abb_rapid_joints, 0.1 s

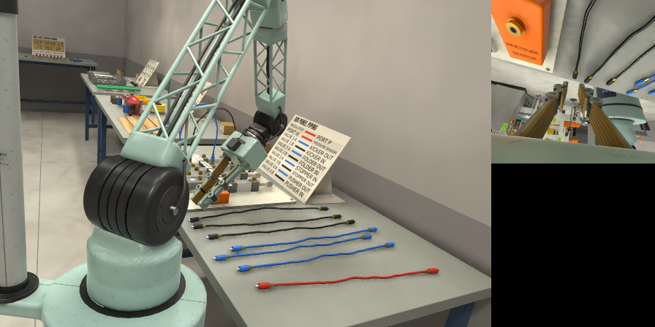R joints 22 38 119 21 66 11, 487 -70 73, -46 54 -71, -76 -65 0, 30. Torso joints 19. Base. Camera -617 -176 534, 96 -1 -29, 3 -99 13
MoveAbsJ [22.4,38.3,118.9,20.7,65.9,11.0], vmax, fine, tool0;
g_MoveTo 29.6;
Set_torso [18.8];
Set_base [0.0,0.0,0.0];

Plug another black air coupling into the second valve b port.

MoveAbsJ [22.1,38.8,119.6,20.7,64.1,10.9], vmax, fine, tool0;
